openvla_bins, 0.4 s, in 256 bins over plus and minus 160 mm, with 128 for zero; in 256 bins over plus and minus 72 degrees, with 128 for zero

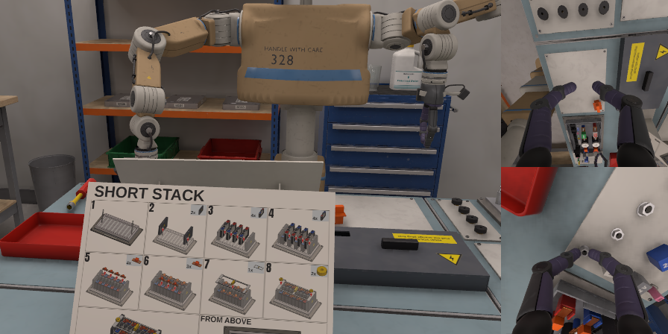R -279 119 1270, -1 95 32, -42 -29 86, 10, tips 0 -14 146, 0 13 147. L 457 -70 1194, -1 95 32, -13 32 -94, 24, tips 0 20 146, 0 -20 146. Base. Camera 537, 1 -95 -32

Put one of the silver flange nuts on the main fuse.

143 82 113 128 128 128 0 128 132 127 128 123 126 128 128 128 128 128 128 49 128 128 128 128 128 128 128 128 128
